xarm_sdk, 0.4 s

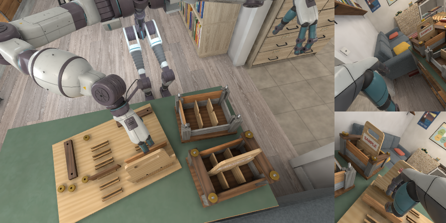R 827 -209 906, -1 0 -100, 99 17 -1, 20, tips 21 38 153, 34 78 154, 9 78 155. L 679 498 1046, 0 1 -100, -100 -1 0, 119, tips 21 14 152, 30 -130 154, 6 -130 154. Camera 1088 -155 1523, -49 11 -86, 34 94 -7
right.set_servo_cartesian([826.8, -209.0, 905.7, -179.6, -0.2, 99.5])
right.set_gripper_position(143)
right.move_thumb(21.0, 37.8, 153.2)
right.move_index(34.0, 78.2, 154.5)
right.move_middle(8.7, 78.3, 154.7)
left.set_servo_cartesian([679.3, 498.3, 1045.8, -179.8, 0.3, -89.7])
left.set_gripper_position(850)
left.move_thumb(21.4, 13.5, 151.9)
left.move_index(29.9, -129.6, 153.6)
left.move_middle(5.8, -130.1, 154.5)

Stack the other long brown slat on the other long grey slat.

right.set_servo_cartesian([834.2, -225.3, 846.4, -179.5, 0.0, 96.2])
right.set_gripper_position(142)
right.move_thumb(21.0, 37.9, 153.2)
right.move_index(34.0, 78.1, 154.5)
right.move_middle(8.7, 78.6, 154.7)
left.set_servo_cartesian([679.5, 498.3, 1045.8, -179.8, 0.3, -89.7])
